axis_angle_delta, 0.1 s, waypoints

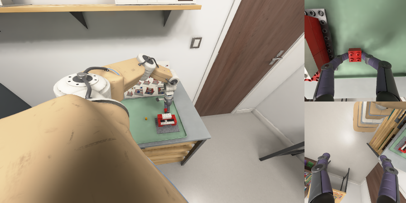R 282 -200 456, 0 0 -100, 0 100 0, 126, tips 0 -74 146, 0 74 147. L 430 445 23, 1 0 -100, 42 91 0, 27, tips 0 22 146, 0 -22 146. Base. Head 58 46. Camera 60 70 653, 37 59 -72, 84 -54 0

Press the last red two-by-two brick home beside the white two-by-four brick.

right position: 0.0 0.0 0.0; rotation: 0.70 -0.72 0.00 0.1
left position: 0.0 0.1 0.5; rotation: -0.12 0.79 -0.60 0.8; gripper: 1.2; thumb: 0.0 -0.9 -0.3; index: 0.0 1.2 -0.4
base: 0.1 0.0 0.0
